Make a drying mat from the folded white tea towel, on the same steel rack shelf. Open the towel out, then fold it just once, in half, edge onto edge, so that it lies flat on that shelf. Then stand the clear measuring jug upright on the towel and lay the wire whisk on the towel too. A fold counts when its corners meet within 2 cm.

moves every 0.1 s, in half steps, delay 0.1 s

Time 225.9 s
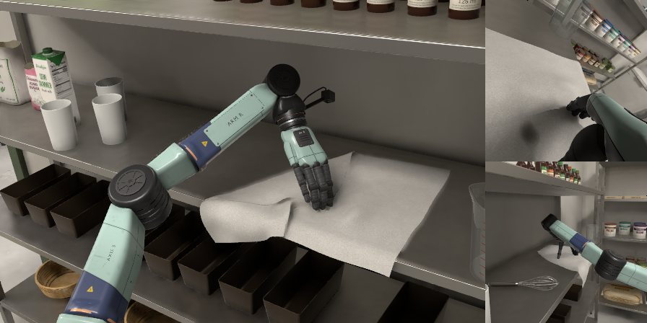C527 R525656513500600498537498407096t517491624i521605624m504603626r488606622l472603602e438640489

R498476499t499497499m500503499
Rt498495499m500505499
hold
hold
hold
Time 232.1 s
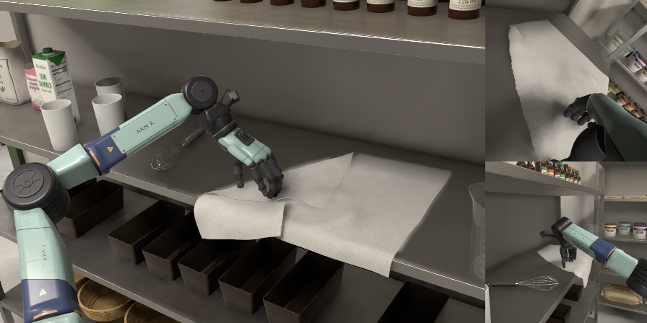C527 R494656523501600499588498453070t514506624i521590626m504593626r488590622l473588609e390634485

R468514563500522502500t501505500i500498500m500499500r500496500
R470512556500520502500t501509500i500496500m500498500
R479512540t501506500r500498500l500499500
Ri500497500m500495500r500497500l500497500
R493512512i500498500m500495500r500496500l500496500
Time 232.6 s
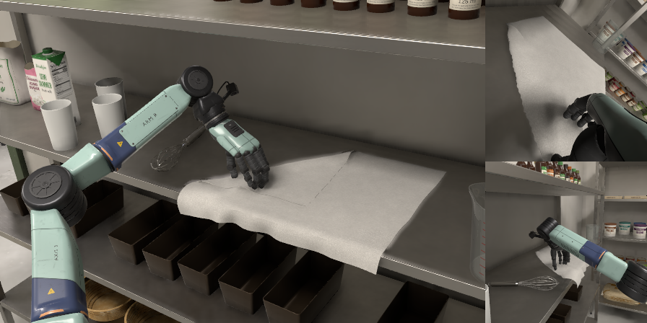C527 R488657534501600499581499441060t513515624i521586626m504594625r488586622l473588609e396637488

Ri500498500m500495500r500496500l500497500
Rt502498501m500495500l500498500
Rr500498500l500498500
hold
Ri500499500m500496500r500498500
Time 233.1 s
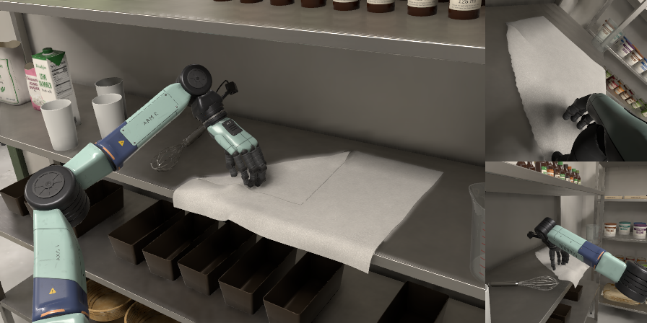C527 R488657535500600499580499440055t513517624i521584626m504590625r488582622l473583610e397638489

Rl500499500
hold
Ri500499500r499499500
Rl500499500
Rm501497500
Rr500499500
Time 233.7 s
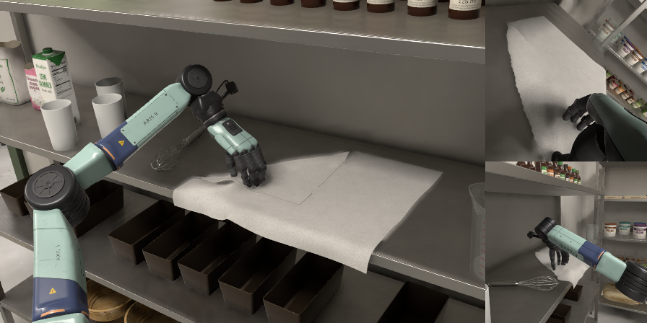C527 R488657535500600499580500440054t513517624i521583626m503589625r487580622l473581610e397637489

hold
hold
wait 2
R500494502500502498500
R504474499500504498500
R515462492498508499500t501498500
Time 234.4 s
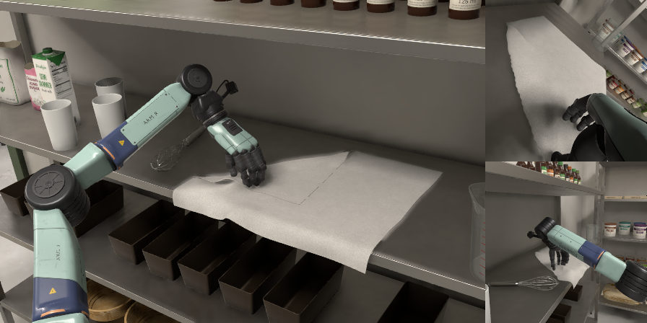C527 R488656535500600499580499440054t514516625i521582626m504587625r487579622l473581610e397637489

R528454481498512499500t500492500i500505500m500500501r500508500l500506500
R550466470498520500500t500490500i500507500m500503501r500511500l500508500
R570480457499528502500m500503500
R584490447497532503500
R587496444497534503500l500503499
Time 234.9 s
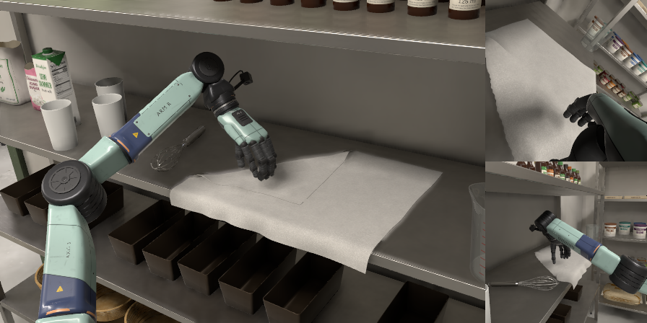C527 R495650530500600498572498431068t515505625i521589626m504589626r487589622l473589609e406636489

R579498450497530503500
R566498460499524502500
R543498473499516502500
hold
hold
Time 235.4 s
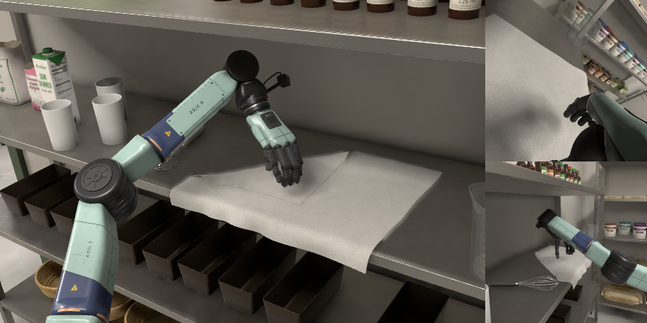C527 R509649522498600496559498420069t515505625i521589626m504589625r487590622l473592608e422636490

hold
hold
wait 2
R502514501
R505528503
R507538504500498502500
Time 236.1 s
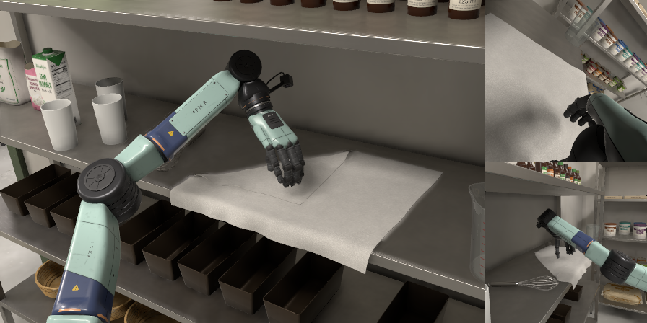C527 R509649522498600496559498419069t515505625i521589626m504589625r487590622l473592608e423636490

R507538503
R505526503
R502516501
hold
hold
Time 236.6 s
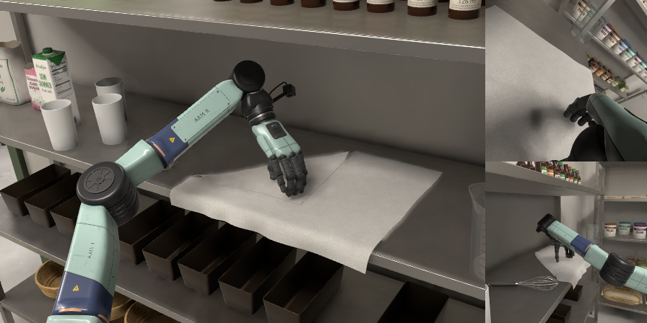C527 R510655522497600496559499420069t515505625i521589626m504589625r487590622l473592608e422639491

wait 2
R498502500
R500506500498502500500
R500508500
R500510500
R500510500
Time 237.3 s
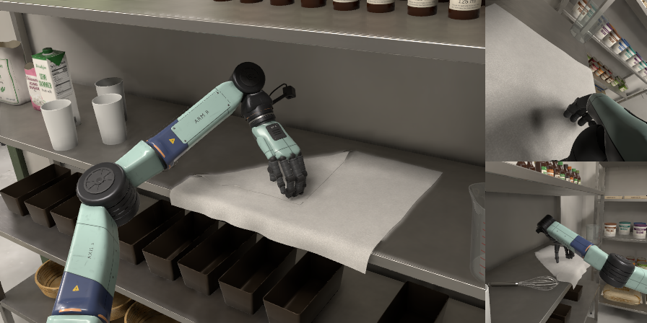C527 R510656522497600496559498419069t515504625i521589626m504589625r487590622l473592608e422639491

hold
R500508500
hold
hold
R499508502t500510500i500496500m500495500r500496500l500495501
R497506505498498500500
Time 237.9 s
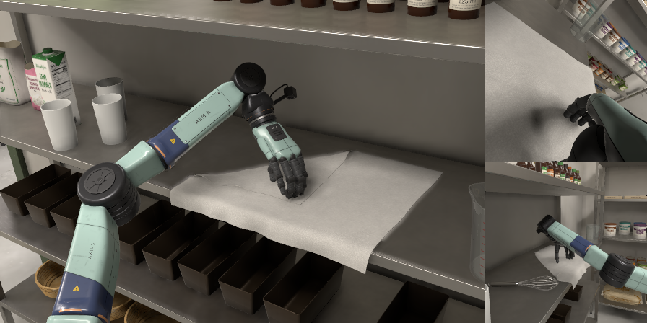C527 R510657522496600496559499419070t515504625i521589626m504589625r487590622l473592608e422639491

R496506507t500505500i500496500m500495500r500496500l500495500
R494506508t501505500i500495500m500495500r500496500l500496500
R494506508t501504500r500495500
R492508508t501504500i500495500
R494508508t501508500m500498500r500494500l500496500
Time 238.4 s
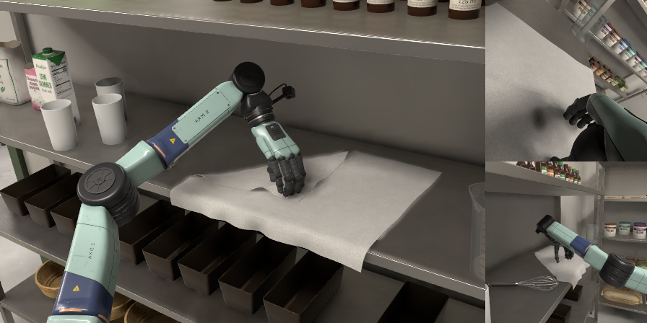C527 R510656523496600496559499419057t515510624i521584625m504582625r487583622l473584609e422639491

Rt501522497i500488499m500494499r500495500l500495500
Rt502532493i500483497m500490498r500495500l500495500
Rt502523495i500486498r500495500l500495500
Rt501508499m500493500r500492500l500492500
Rt499495503i500497501m500495501r500491500l500491500
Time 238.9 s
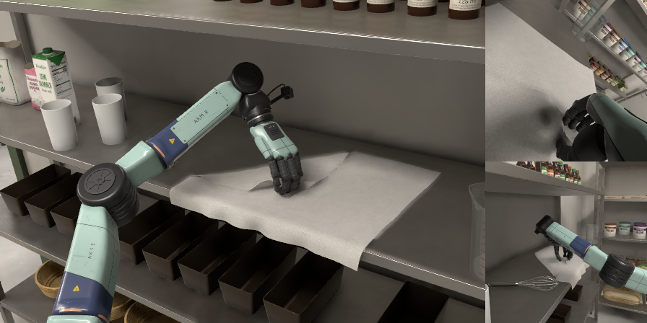C527 R509657524496600496559499419017t516538620i521569623m504572624r487576622l473578609e422639491

Rt499492503i500499501r500493500l500493500
R500504502500500500500r500494499l500494500
Rt500495501m500498500r500496499l500496500
Rt500495502r500497500
Ri500501501
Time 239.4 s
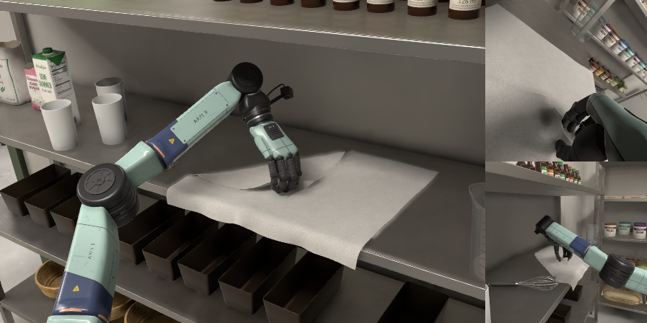C527 R509657524497600495559498419019t516532622i521567624m504567625r487565621l472567609e422640491

Rt500495502r500499500l500499500
Rr500498500
Rl500498500
Rm500499501
hold
Ri501501500r500499500
Ri501500501l500499500
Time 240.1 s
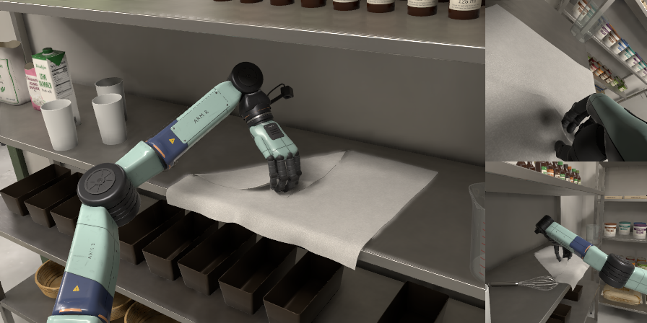C527 R509657524497600495559498419019t516531623i521566625m505566625r487561622l472563609e422639491

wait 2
Rt499497501m499499500r500499500l500499500
hold
Rt500501500i500498499m500498499r500499500
R500506500t501513496i500492497m500494498r500499500l500499500
R501504498t503526490i499484495m501491497
Rt504534483i499481493m500490496
Rt503525487i499485495m500492497r500499500l500499500
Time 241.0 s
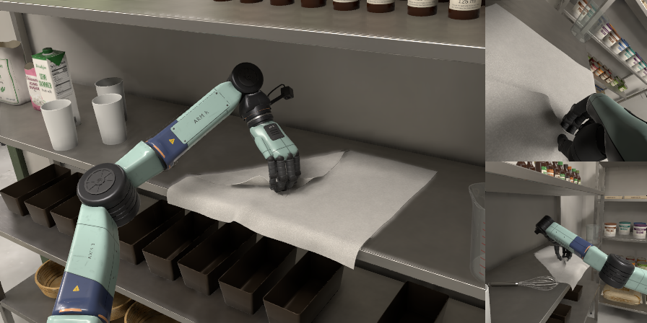C527 R509657524497600495559498419000t516543620i521558623m504559623r487560622l472561609e422640491

Rt503524487i499485494m500492497r500498500l500498500
Rr500497500
Rt504525487i500483494m501491497r500497500l500497500
Rr500497500
Rt504525486i500482493m501490496l501498500
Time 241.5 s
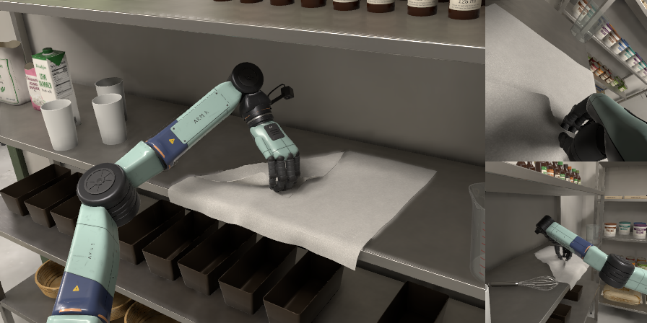C527 R509657523497600495559498419000t516545620i520558624m504558624r487556622l472558609e422639491

Rt503526485i499481492m501489495r500497500l501497500
Rt503527485
hold
hold
Ri501480492
Rm500489495
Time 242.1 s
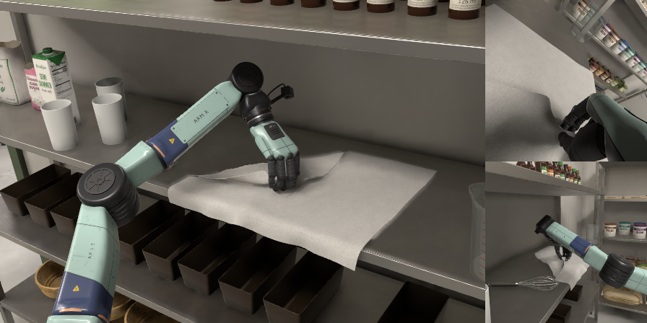C527 R509657523497600495559498419000t516545621i519558624m504558625r487553622l473555609e422639491

hold
Rt502527484m501488495r500499500l500499500
Rt502528484
Rr500499500
Ri494481492r500499500l500499500
